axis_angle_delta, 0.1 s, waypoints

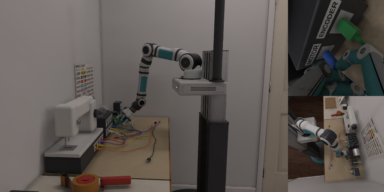R 562 -278 36, 71 9 -70, -63 51 -58, 24, tips 0 24 113, 10 0 129, -16 -18 82, -6 9 130, -27 -8 147. Base. Camera 383 1657 561, -1 -99 -15, -100 1 0

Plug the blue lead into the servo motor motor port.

position: 1.1 -0.2 0.2; rotation: -0.11 -0.67 0.74 1.0; gripper: 0.9; thumb: 0.0 0.3 -0.5; index: -0.8 -0.1 -0.4; middle: 0.3 0.1 1.2; ring: 0.6 -0.8 -0.5; little: 0.0 0.0 0.0
base: 0.0 0.0 0.0
